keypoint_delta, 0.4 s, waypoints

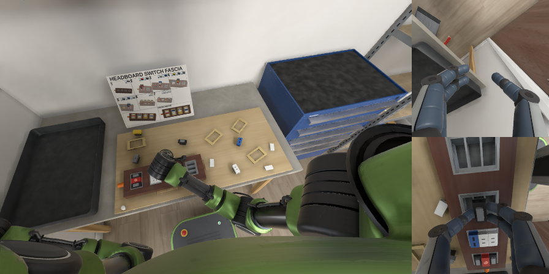R -163 757 269, 2 100 -2, 24 -2 -97, 19, tips 0 -18 145, 12 18 146, -12 18 146. L -582 631 -81, -24 97 -4, -44 -14 -89, 40, tips 0 29 146, 12 -28 147, -12 -28 147. Base. Head -14 59. Camera 833, 0 86 52, 100 0 0

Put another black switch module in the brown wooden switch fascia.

R520509504473498479466498507t500505498i500496499m500496499 L501500500498500501499500500t500501500i500500500m500500500 B500500500 E501500
